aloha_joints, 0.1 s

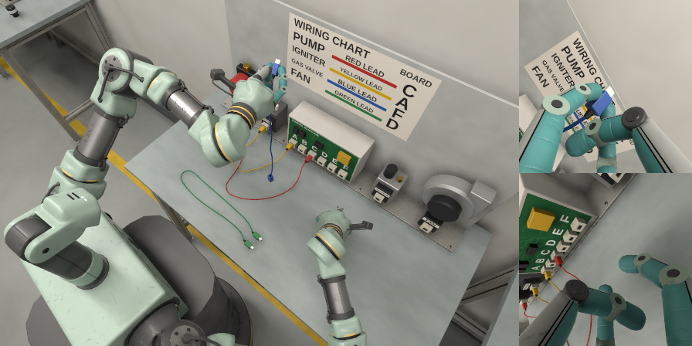R joints 53 51 -46 120 73 -86 -119, 585 -225 1008, 70 25 -67, -63 -22 -75, 36, tips 0 29 102, 22 12 146, -22 12 147. L joints 130 8 -96 102 97 -140 -28, 577 35 1404, 94 33 -3, 3 1 100, 22, tips 0 -29 102, 14 -5 150, -13 -4 149. Torso joints 376. Base. Camera 155 -359 1896, 35 39 -85, 71 -71 -3
[2.264, 0.132, -1.679, 1.781, 1.687, -2.437, -0.483, 0.16, 0.000, -0.029, 0.102, 0.014, -0.005, 0.150, -0.013, -0.004, 0.149, 0.924, 0.892, -0.801, 2.092, 1.271, -1.505, -2.070, 0.26, 0.000, 0.029, 0.102, 0.022, 0.012, 0.146, -0.022, 0.012, 0.147, 0.376, 0.000, 0.000, 0.000]

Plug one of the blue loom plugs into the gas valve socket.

[2.264, 0.132, -1.679, 1.780, 1.688, -2.437, -0.482, 0.05, 0.000, -0.029, 0.102, 0.002, -0.002, 0.145, -0.001, -0.002, 0.145, 0.923, 0.892, -0.800, 2.092, 1.272, -1.503, -2.071, 0.26, 0.000, 0.029, 0.102, 0.021, 0.012, 0.146, -0.022, 0.012, 0.147, 0.376, 0.000, -0.051, 0.000]
